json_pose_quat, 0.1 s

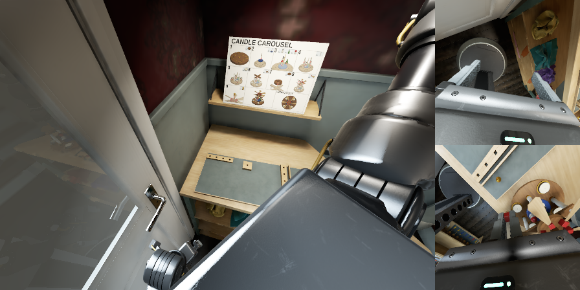R 72 -586 196, -2 2 -100, 18 -98 -2, 11. L 253 -19 60, 13 -22 -97, 7 -97 23, 110. Base. Head -38 47. Camera 113 -50 749, 54 -42 -73, -62 -79 0
{"right": {"position": [0.072, -0.586, 0.196], "rotation": [0.009, -0.996, -0.091, 0.008], "gripper": 0.011}, "left": {"position": [0.253, -0.019, 0.060], "rotation": [0.114, 0.991, 0.044, 0.061], "gripper": 0.110}, "base": [0.000, 0.000, 0.000], "head": [-0.664, 0.814]}

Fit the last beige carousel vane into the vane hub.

{"right": {"position": [0.038, -0.629, 0.209], "rotation": [0.010, -1.000, 0.009, 0.014], "gripper": 0.000}}
